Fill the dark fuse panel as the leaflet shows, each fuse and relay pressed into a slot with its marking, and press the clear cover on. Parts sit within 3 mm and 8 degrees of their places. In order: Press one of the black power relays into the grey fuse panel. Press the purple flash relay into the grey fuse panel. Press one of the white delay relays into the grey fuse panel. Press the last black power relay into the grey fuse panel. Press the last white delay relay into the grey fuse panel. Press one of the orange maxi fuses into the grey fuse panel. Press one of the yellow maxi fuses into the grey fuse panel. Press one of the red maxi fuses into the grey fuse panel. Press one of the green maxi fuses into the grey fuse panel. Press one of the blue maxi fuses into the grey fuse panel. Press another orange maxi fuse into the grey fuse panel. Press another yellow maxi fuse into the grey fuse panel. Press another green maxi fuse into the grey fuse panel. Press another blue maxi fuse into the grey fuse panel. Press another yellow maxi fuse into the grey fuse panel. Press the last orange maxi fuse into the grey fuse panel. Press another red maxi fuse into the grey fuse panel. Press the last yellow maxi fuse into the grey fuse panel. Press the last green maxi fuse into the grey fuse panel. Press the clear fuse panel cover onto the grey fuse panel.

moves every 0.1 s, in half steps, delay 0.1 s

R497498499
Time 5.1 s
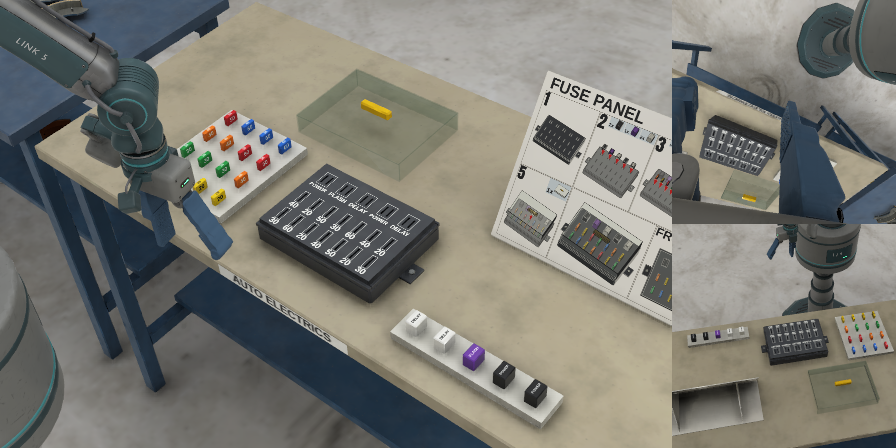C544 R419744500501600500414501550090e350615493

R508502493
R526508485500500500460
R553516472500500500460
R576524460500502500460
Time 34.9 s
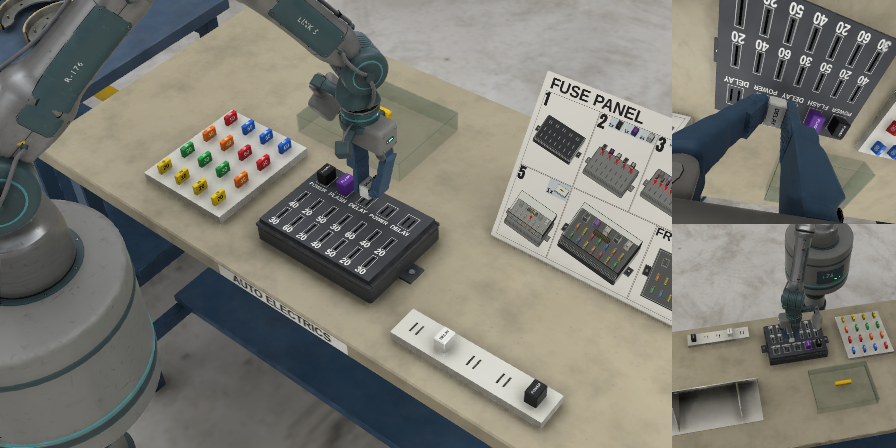C544 R488780564498600500424499565021e430647537

R493522514
hold
hold
R497496500
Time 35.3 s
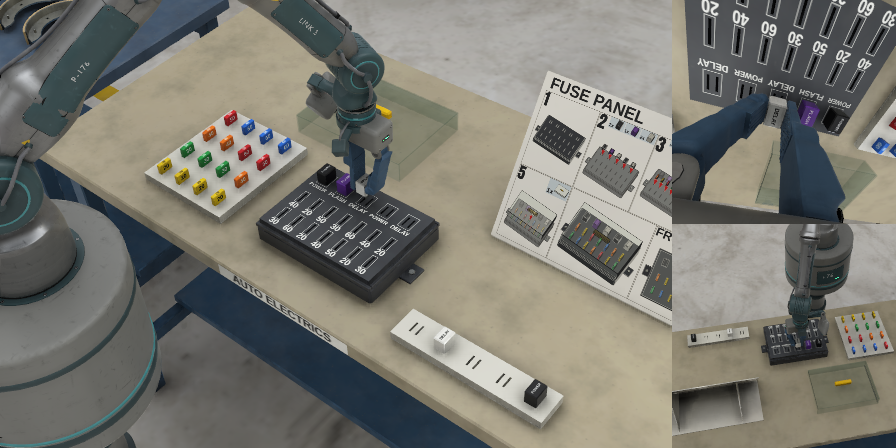C544 R487784568498600501424498565021e431649538

hold
R497502500
R496508498
R496512498
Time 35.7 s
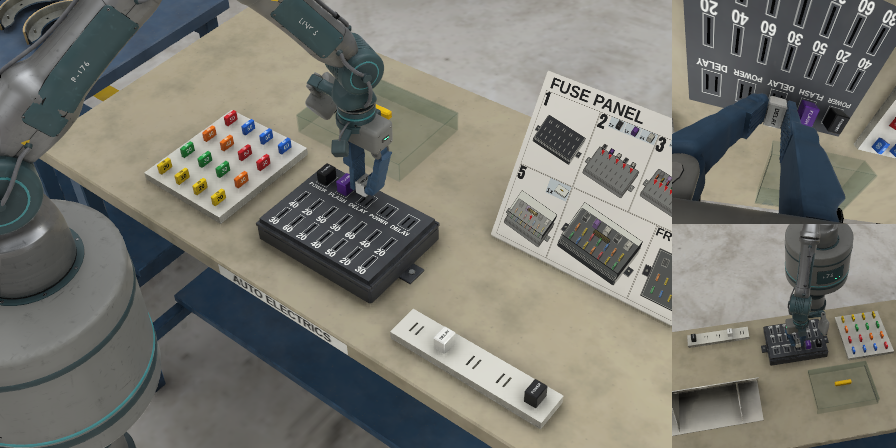C544 R487785568498600501424498565021e432649538

R497512500
R497512500501500499500
R497512500
R497514500
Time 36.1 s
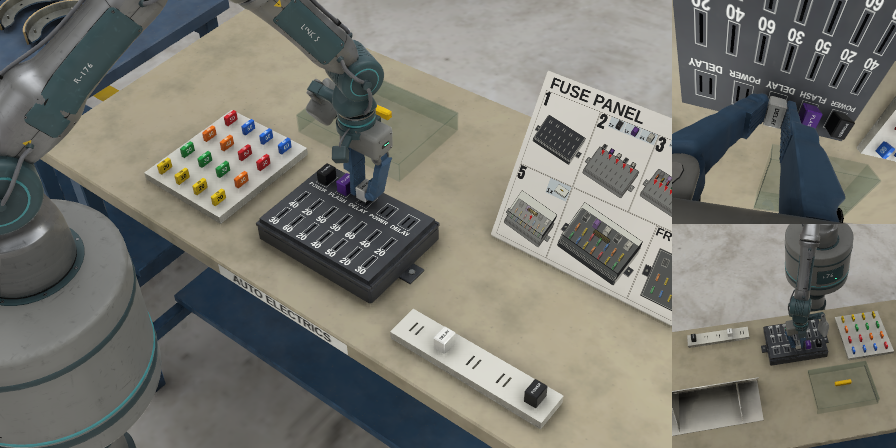C544 R487788568499600501424498565021e433651539

R497516500
R496518498
R496522498
R496522498
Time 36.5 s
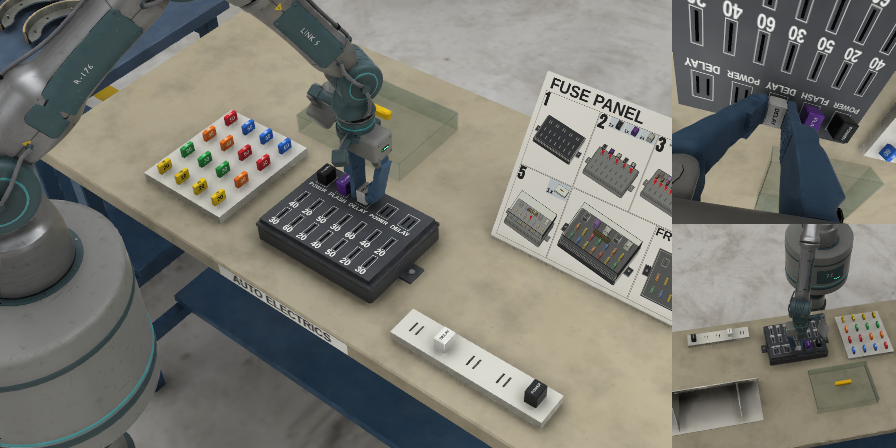C544 R487790568500600501424499565021e434652539

hold
R496508498
R496500498
R496494498
hold
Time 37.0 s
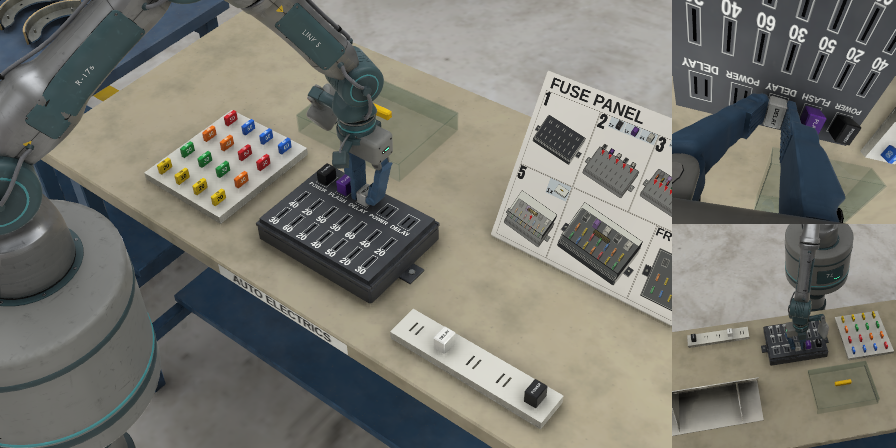C544 R487790568499600501424498565020e434652539

hold
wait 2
R496496498500500500514
R496496498500500500508
R494488500
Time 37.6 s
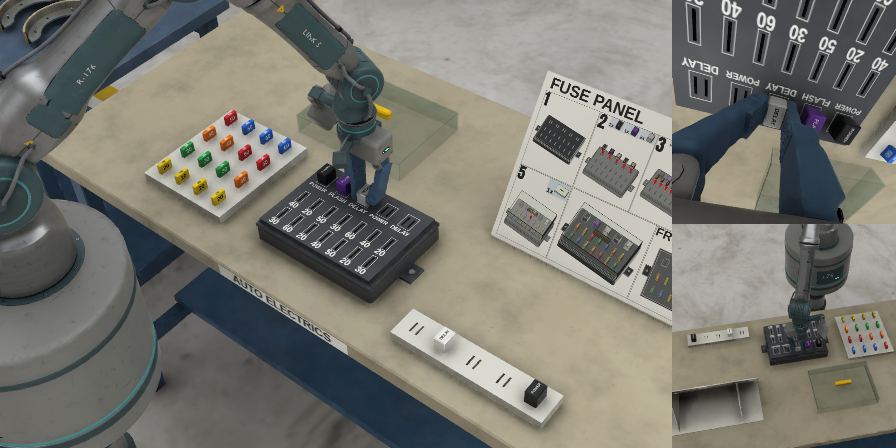C544 R487790568499600501424498565021e434652539

R494478500
R496466501
R497460497
R510462481
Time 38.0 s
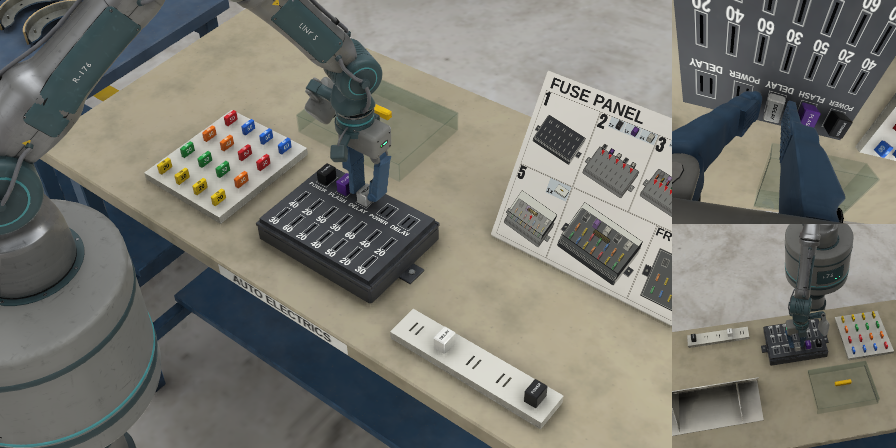C544 R486784568499600501424498565029e431649538

R521472457
R537484430
R548494412
R553498403
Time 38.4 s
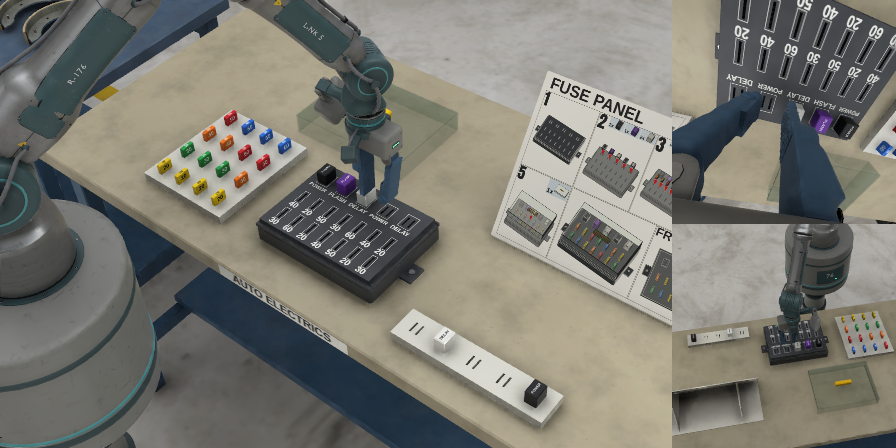C544 R494781555499600502424498565029e434648530

R553498403500500500503
R551496404
R551498404
R552498402
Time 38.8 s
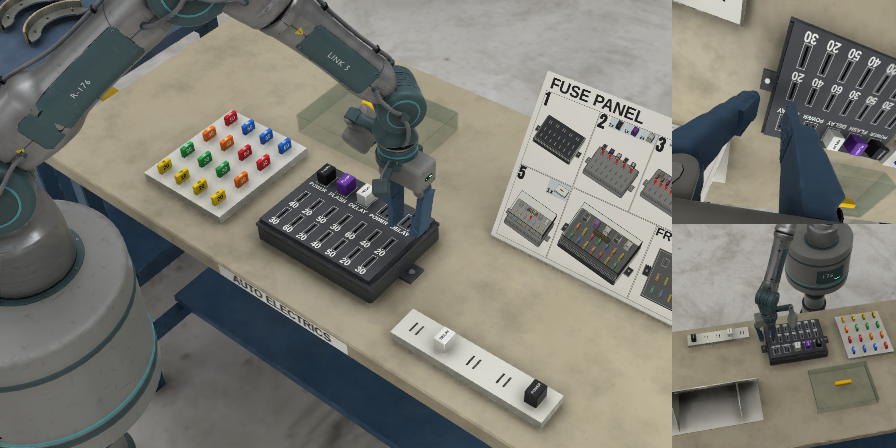C544 R505781535498600502424497565032e439651519

R552498402497500497500
R551498401
R551496401
R552496401
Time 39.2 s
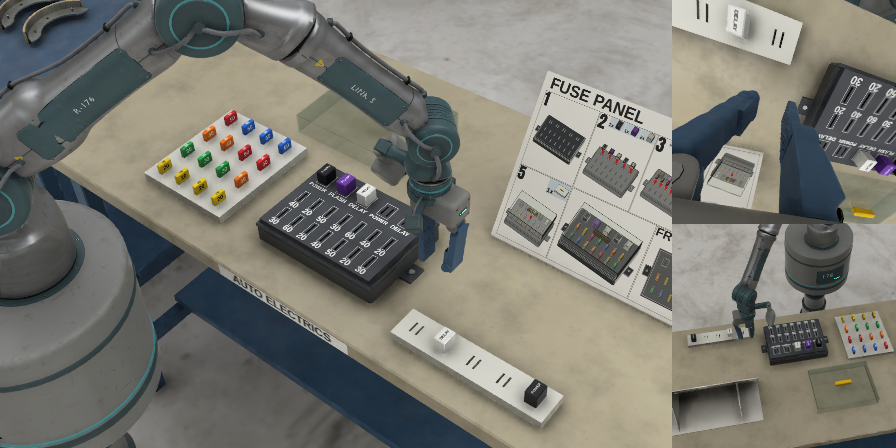C544 R517781515499600501424498565032e444656508

R553498403
R553498403
R553498403
R553496403
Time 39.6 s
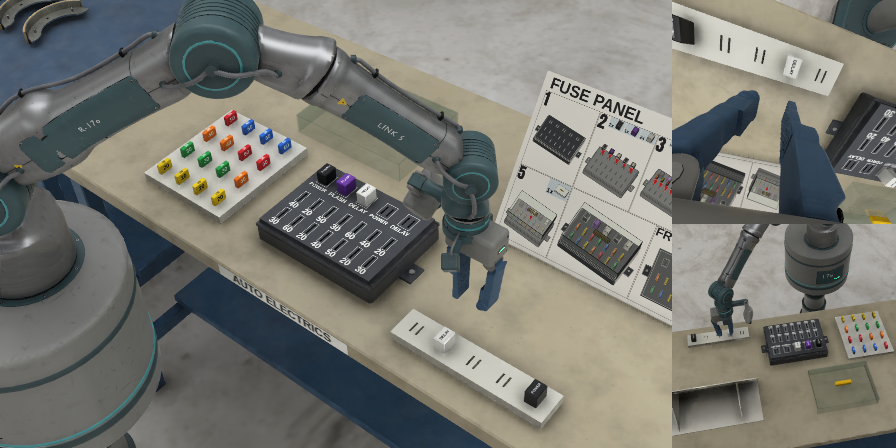C544 R529781494499600501424498565032e450664497

R552498401497502497500
R552498401
R550504405
R545520418
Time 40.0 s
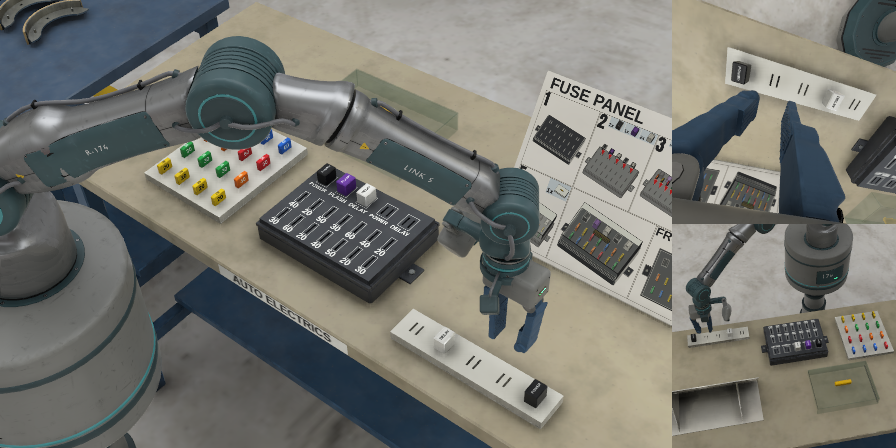C544 R540781474500600501425499566032e454678487

R535536434
R519542461
R507534483
R499518496
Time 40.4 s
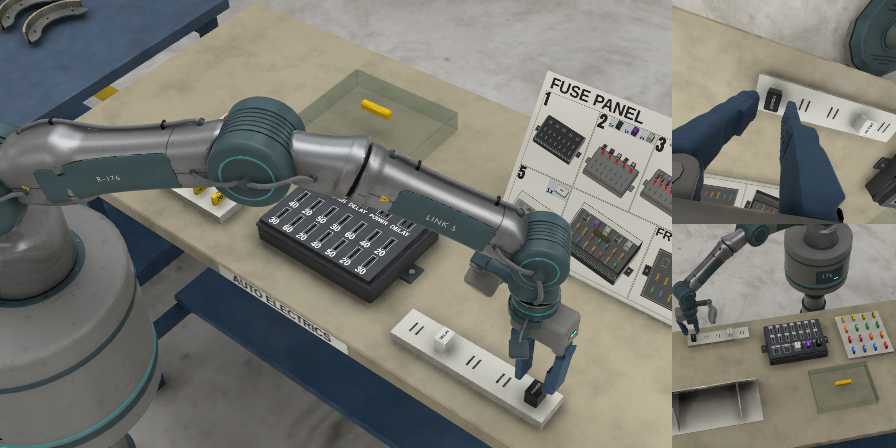C544 R546789465500600501425500566032e458692482

hold
hold
hold
R498508501
R500518503500498500500
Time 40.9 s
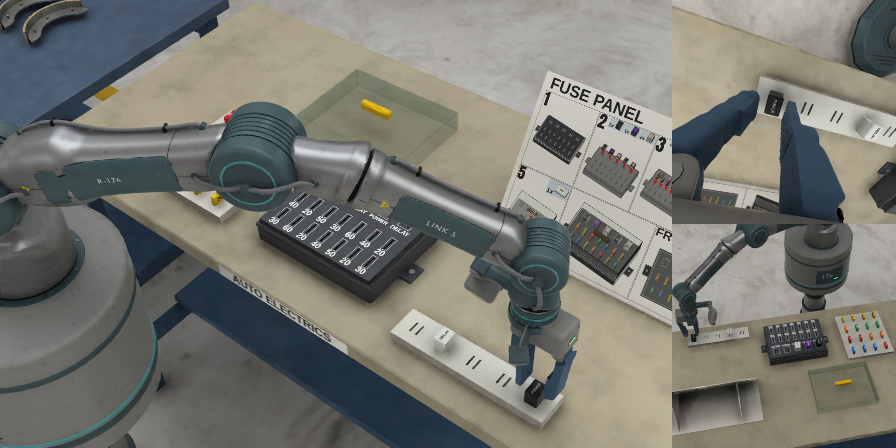C544 R546790465500600500425500566032e458693482

R500528503
R500530500
R497526497
R497514497
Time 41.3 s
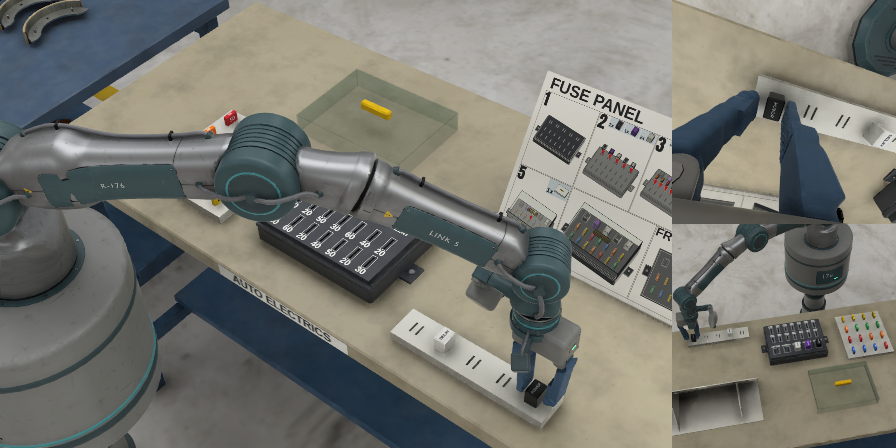C544 R547797465500600500424500565032e459699482

R496506498
R497500500
hold
R497496500500500500468
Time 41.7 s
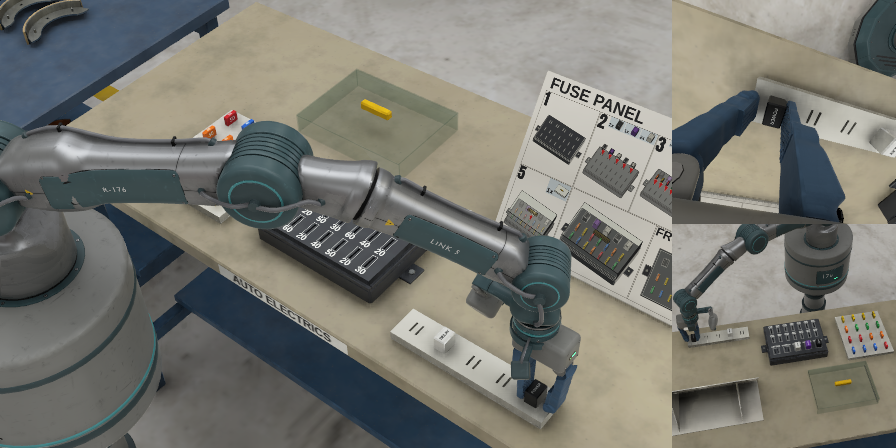C544 R547798465500600500424500565032e459701482

hold
hold
R494496500
hold
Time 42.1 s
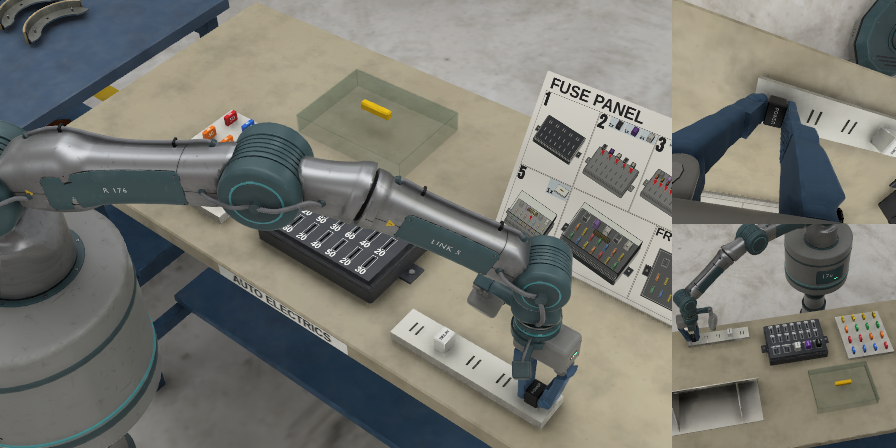C544 R547798465500600500424500565021e459701482

hold
R497492500
R497474500
R496450501
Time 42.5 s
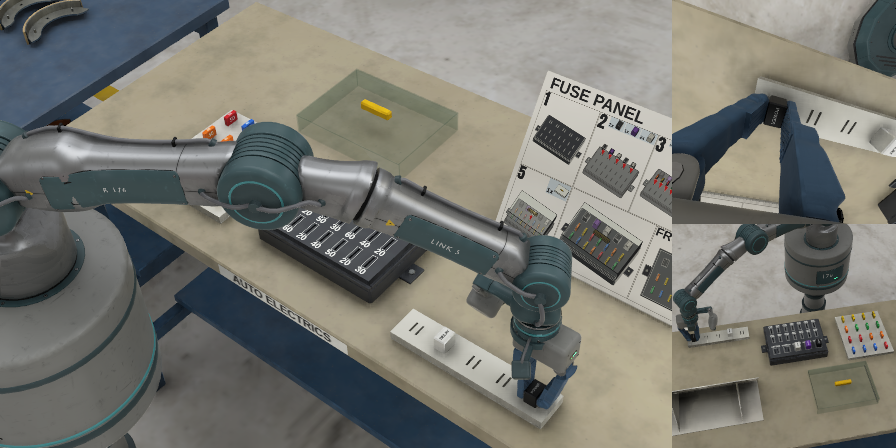C544 R547798465500600500424500565021e459700482

R489424512
R480412525
R468422554
R454446579
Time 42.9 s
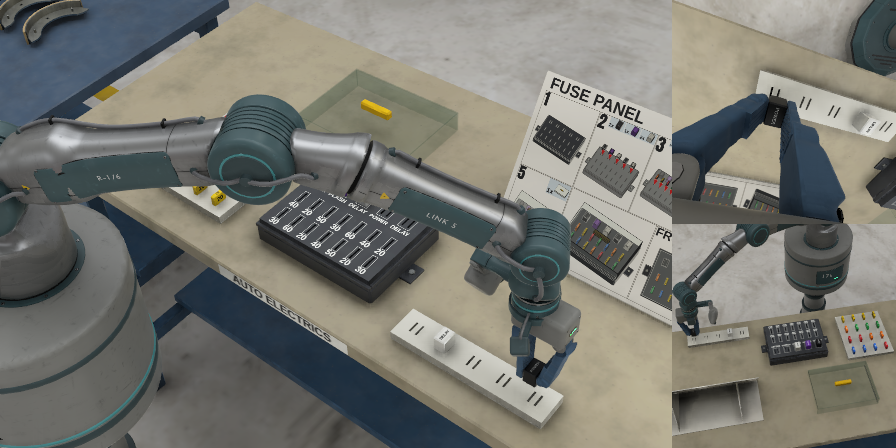C544 R545783468501600500424501565021e456682485

R446472597
R443488599
R443496599
R443496599
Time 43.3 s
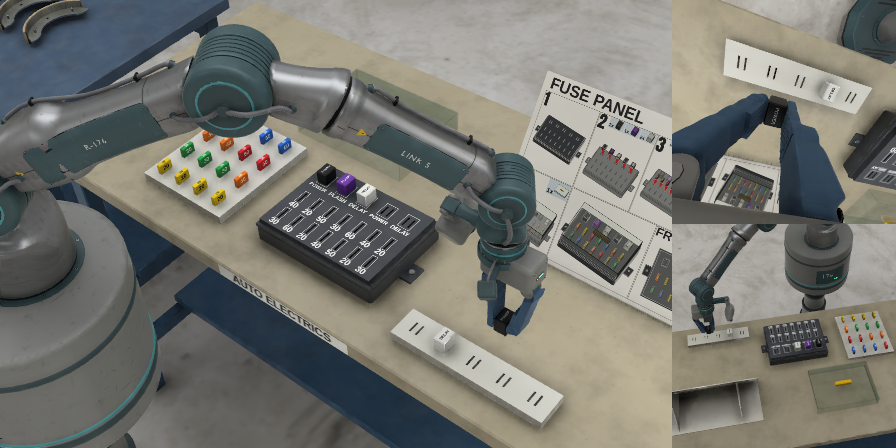C544 R534778488500600500424501565021e450666496

R443496599
R443496599503500503500
R444496601
R445496601
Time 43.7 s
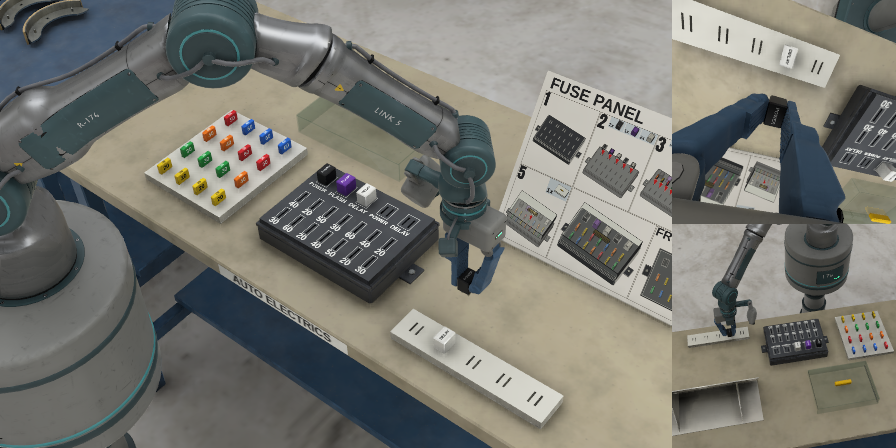C544 R523778509500600500424500565021e446657507

R444496600
R444496600
R444496600
R444496600
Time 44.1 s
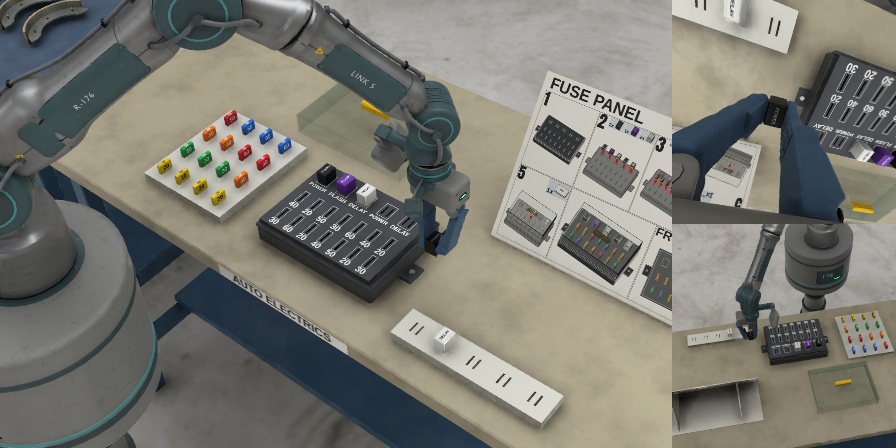C544 R512778530499600500424499565021e440652518

R444498600
R445498598
R450504592
R456512578
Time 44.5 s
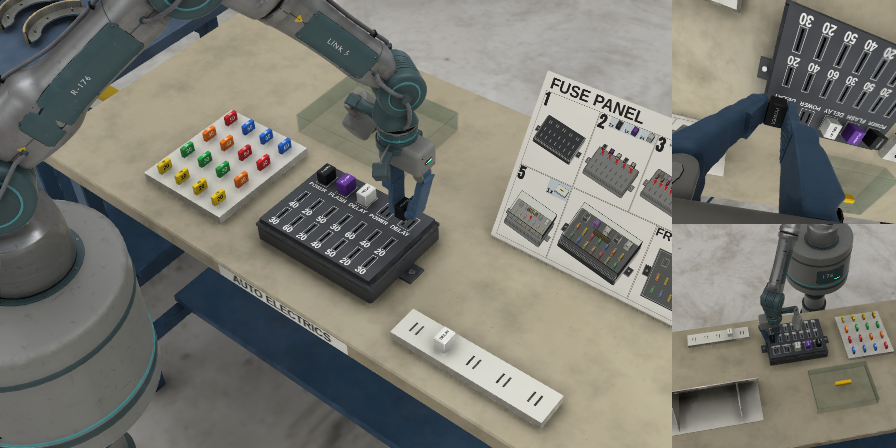C544 R501778551499600500424499565021e435649529

R470524550
R484526524
R492518507
hold
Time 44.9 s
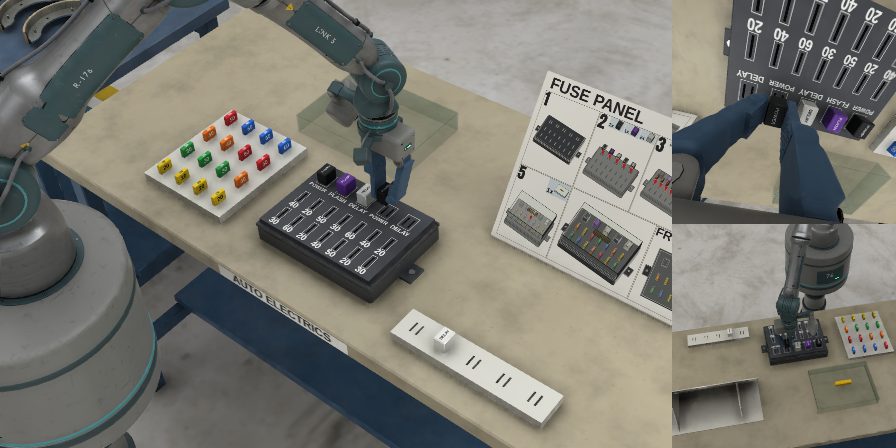C544 R496784560499600501424499565021e435651534

hold
hold
R500504500
R500510500
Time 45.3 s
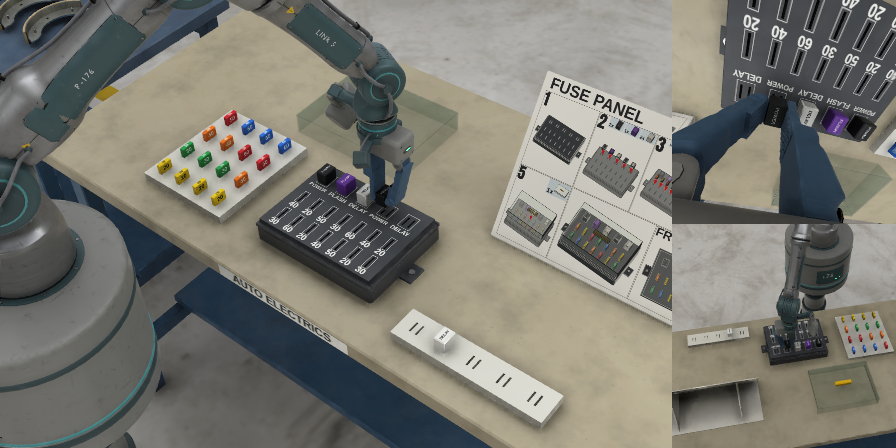C544 R495784560499600501424498565021e436652534

R500514500
R499512498
R497512500
R496512498
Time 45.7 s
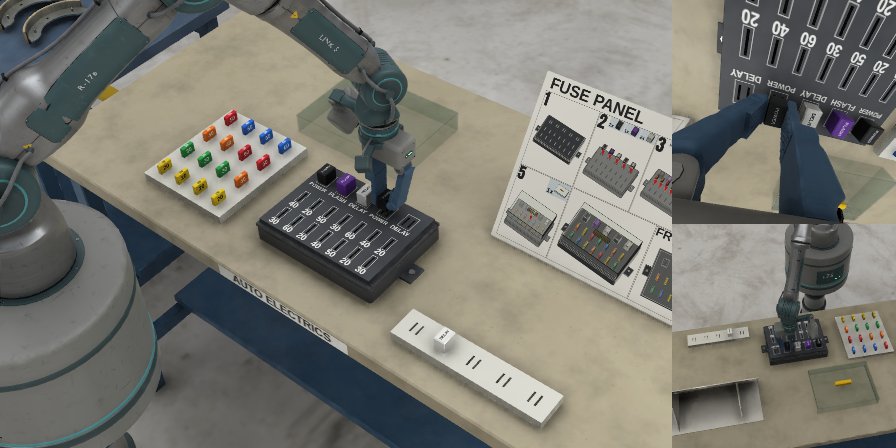C544 R496787560499600501424498565021e437654534

R496514498
R496518498
R496520498501500502500
R496522498
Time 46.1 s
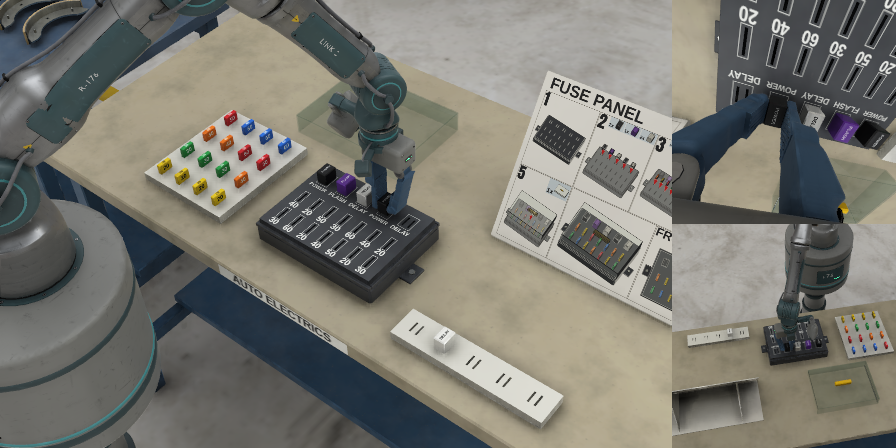C544 R496789560499600501424499565020e438655535

R496520498
R496512498
R496504498
R496496498
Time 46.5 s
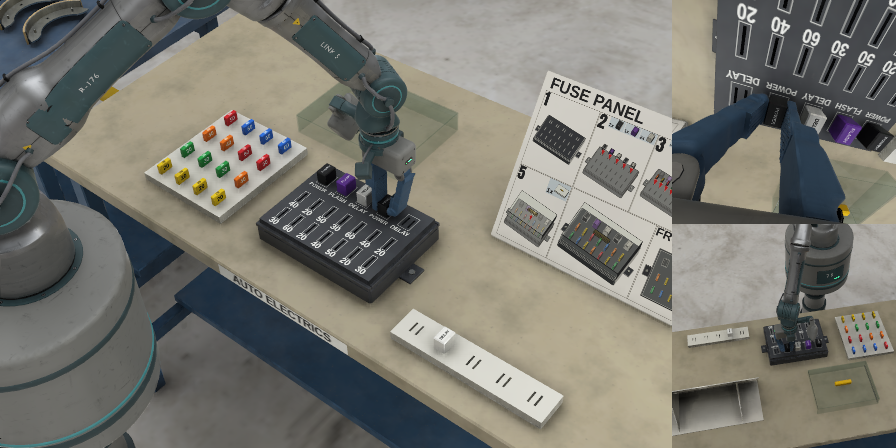C544 R496790560499600501424499565020e438656535

R496494498
hold
hold
R496496498500500500515
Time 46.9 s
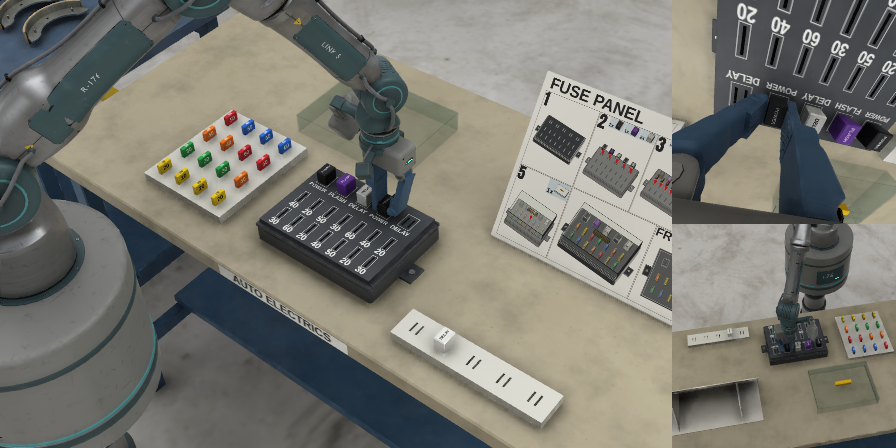C544 R496790560499600502424498565020e438655534

R496496498500500500508
hold
hold
R497492500
R497486500
